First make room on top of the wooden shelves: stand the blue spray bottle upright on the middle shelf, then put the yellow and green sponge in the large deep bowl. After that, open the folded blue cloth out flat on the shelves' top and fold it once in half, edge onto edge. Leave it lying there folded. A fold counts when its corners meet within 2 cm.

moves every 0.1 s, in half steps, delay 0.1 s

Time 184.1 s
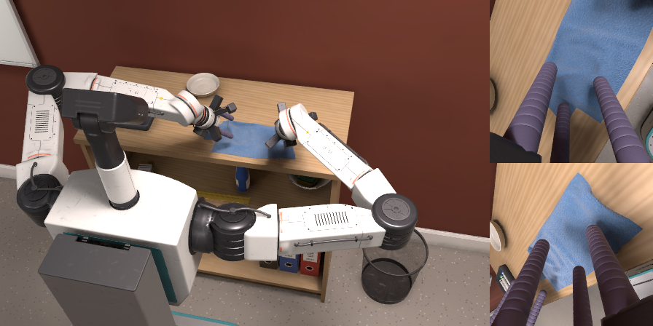C548 R509818559483579559593532483052e571769437 L469818568541579545540529413052e346752549

R497500496500500500503 L497498496500500500503
R498498498
hold
hold
hold
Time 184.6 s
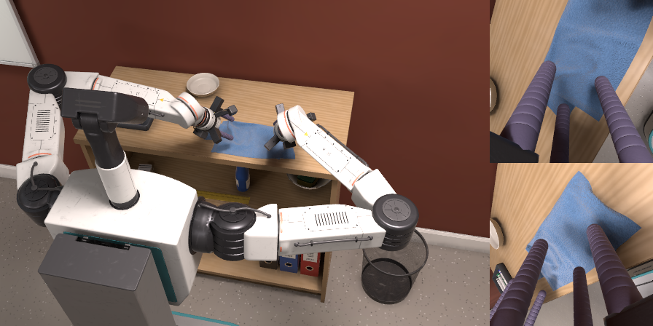C548 R509818558484579559594531484055e571769437 L469818567540579546539530413055e346751549

R500500502498502502500 L496500501502504500500
R505500505495504507493 L492500502502510498505
R509500512493506514500 L488500502503516495500
R512500520490508519487 L485500505503520495505
R517504523486510521500 L481502506505526493500
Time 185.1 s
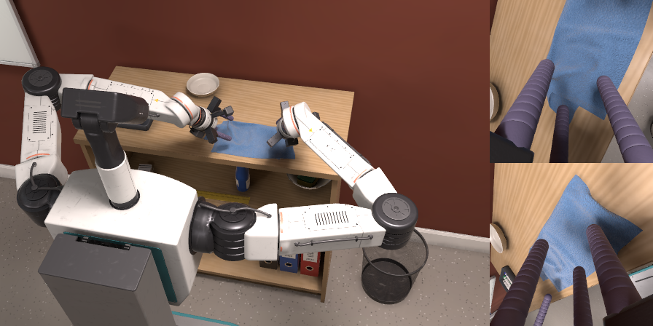C548 R511818560480580556591537479046e571769438 L467818568546578543532531410064e342753549

R520504526485512526494 L479502507504530491506e438536487
R520502528485514528500 L479502507504532491500e439536484
R520500528483514528494 L479502507504532491505e441524482
R522500528483512526500 L477502507504532491500e447518481
R522502526485512526496e494514532 L480502504505530493504
